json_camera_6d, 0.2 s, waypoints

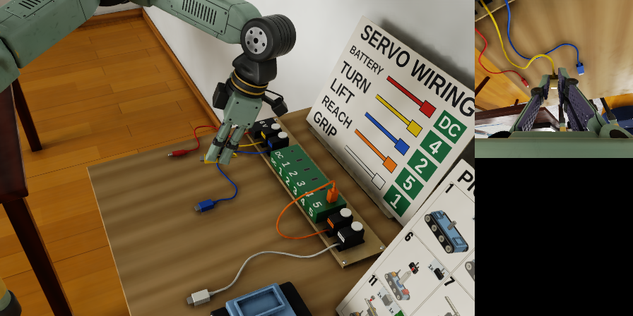R -34 -15 919, -34 73 60, 7 65 -75, 15. Base. Camera 678, 0 -75 -66
{"arm": {"position": [-0.034, -0.015, 0.919], "rotation": [0.937, 0.214, 0.277, 0.073, 0.654, -0.753], "gripper": 0.015}, "base": [0.000, 0.000, 0.000]}

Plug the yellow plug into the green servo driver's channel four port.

{"arm": {"position": [0.004, -0.026, 0.896], "rotation": [0.923, 0.379, 0.064, -0.213, 0.643, -0.736], "gripper": 0.000}, "base": [0.000, 0.000, 0.000]}
